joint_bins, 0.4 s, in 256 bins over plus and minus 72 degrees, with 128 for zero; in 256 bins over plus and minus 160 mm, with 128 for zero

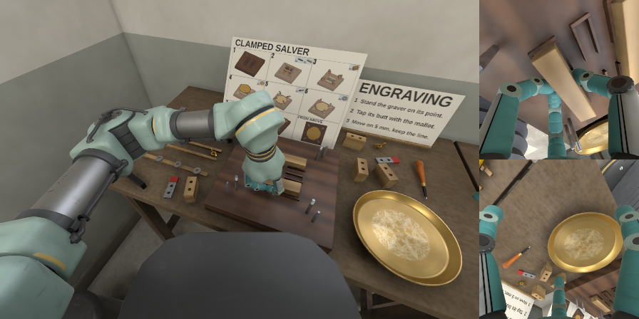R joints 92 104 -65 126 -133 146 56, 223 -502 966, 0 0 -100, 0 100 0, 142, tips 0 -82 147, 71 41 147, -71 41 147. L joints 79 8 -76 116 -146 119 42, 391 -75 864, 13 -20 -97, 92 -34 20, 19, tips 0 27 146, 6 -11 140, -6 -11 140. Torso joints 258. Base. Head 0 49. Camera 102 -3 1291, 66 0 -75, 0 -100 0

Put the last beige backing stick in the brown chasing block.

128 128 129 128 128 129 128 255 128 128 128 128 128 128 128 128 128 132 125 123 126 130 128 131 7 128 128 128 128 128 128 128 128 128 127 128 128 128 128 128
